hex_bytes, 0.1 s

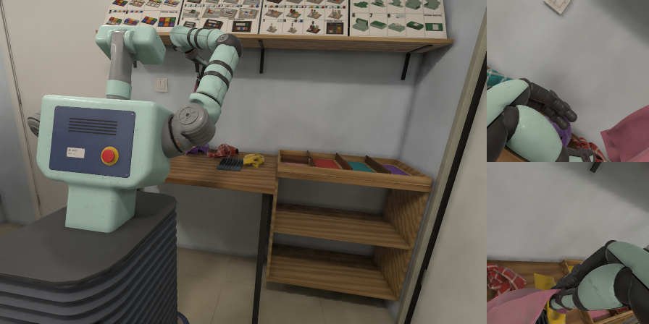R -202 -59 1175, -7 96 27, 80 -11 59, 0, tips 13 34 106, 19 42 105, 4 41 106. L -348 137 1146, 89 8 44, 44 0 -90, 34, tips 13 -16 104, 18 -62 105, 4 -63 105. Base. Camera 1158, 2 27 96, 100 -6 0

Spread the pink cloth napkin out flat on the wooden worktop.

800800800800800800FEB800800800800800800800800800800800800800800800951800800800800800800800800800800800800
